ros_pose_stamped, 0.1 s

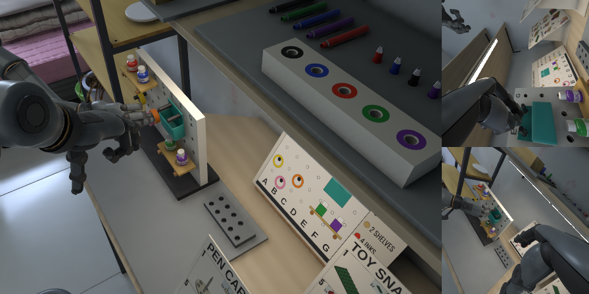R 491 -260 434, 0 0 -100, 87 50 0, 96, tips 17 -13 122, 29 105 124, 6 107 125, -13 40 67. L 638 22 247, 94 10 -31, -25 84 -48, 0, tips 15 -41 123, 24 -49 124, 6 -45 63, -14 -43 57. Camera 476 -727 921, 30 62 -73, 90 -44 0
right_pose: {position: {x: 0.4910, y: -0.2600, z: 0.4345}, orientation: {x: 0.499, y: 0.866, z: -0.001, w: 0.001}}
right_gripper: {position: 0.0960}
right_thumb: {thumb_x: 0.0169, thumb_y: -0.0127, thumb_z: 0.1217}
right_index: {index_x: 0.0289, index_y: 0.1047, index_z: 0.1239}
right_middle: {middle_x: 0.0056, middle_y: 0.1069, middle_z: 0.1248}
right_ring: {ring_x: -0.0131, ring_y: 0.0403, ring_z: 0.0669}
left_pose: {position: {x: 0.6381, y: 0.0222, z: 0.2465}, orientation: {x: -0.253, y: 0.770, z: -0.122, w: 0.573}}
left_gripper: {position: 0.0000}
left_thumb: {thumb_x: 0.0150, thumb_y: -0.0409, thumb_z: 0.1230}
left_index: {index_x: 0.0236, index_y: -0.0485, index_z: 0.1243}
left_middle: {middle_x: 0.0056, middle_y: -0.0451, middle_z: 0.0632}
left_ring: {ring_x: -0.0135, ring_y: -0.0426, ring_z: 0.0565}

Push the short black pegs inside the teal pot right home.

right_pose: {position: {x: 0.4916, y: -0.2606, z: 0.4341}, orientation: {x: 0.499, y: 0.866, z: 0.000, w: 0.000}}
right_thumb: {thumb_x: 0.0170, thumb_y: -0.0126, thumb_z: 0.1217}
right_index: {index_x: 0.0295, index_y: 0.1069, index_z: 0.1229}
right_ring: {ring_x: -0.0133, ring_y: 0.0403, ring_z: 0.0670}
left_pose: {position: {x: 0.6478, y: 0.0042, z: 0.2468}, orientation: {x: -0.253, y: 0.770, z: -0.121, w: 0.573}}
left_thumb: {thumb_x: 0.0187, thumb_y: -0.0525, thumb_z: 0.1186}
left_index: {index_x: 0.0228, index_y: -0.0365, index_z: 0.1189}
left_middle: {middle_x: 0.0056, middle_y: -0.0452, middle_z: 0.0631}
left_ring: {ring_x: -0.0134, ring_y: -0.0423, ring_z: 0.0567}
